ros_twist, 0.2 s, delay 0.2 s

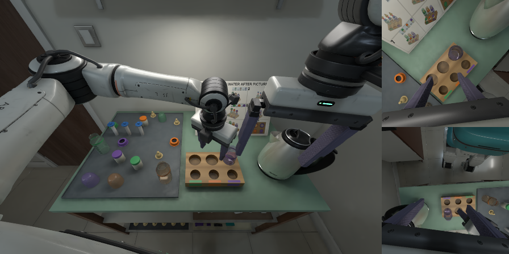R 350 -127 310, 0 0 -100, 0 100 0, 128. L 446 -4 157, 16 -9 -98, -47 -88 0, 74. Base. Head 12 44. Camera 150 17 555, 70 15 -69, 21 -98 0

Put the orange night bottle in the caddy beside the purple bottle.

right_twist: {linear: {x: 0.000, y: 0.000, z: 0.000}, angular: {x: 0.00, y: 0.00, z: 0.00}}
right_gripper: {position: 0.128}
left_twist: {linear: {x: -0.098, y: 0.213, z: -0.006}, angular: {x: 0.01, y: 0.01, z: -0.07}}
left_gripper: {position: 0.074}
cmd_vel: {linear: {x: 0.000, y: 0.000}, angular: {z: 0.00}}
head: {pan: 0.00, tilt: 0.00}
